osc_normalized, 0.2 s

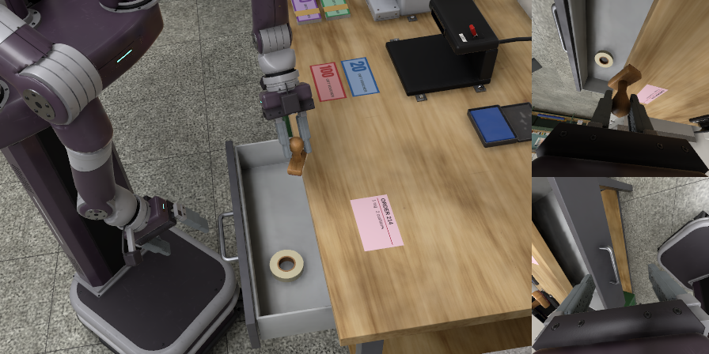R 339 -50 812, 28 45 -84, -60 -61 -53, 94. L 459 187 928, 45 -33 -83, 61 79 1, 30. Camera 964 -440 1771, -46 48 -75, 79 61 -9

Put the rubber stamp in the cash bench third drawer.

[0.000, -0.003, 0.000, 0.000, 0.000, 0.000, -1.00, -0.138, -0.168, -0.164, 0.006, 0.000, -0.132, 0.56]
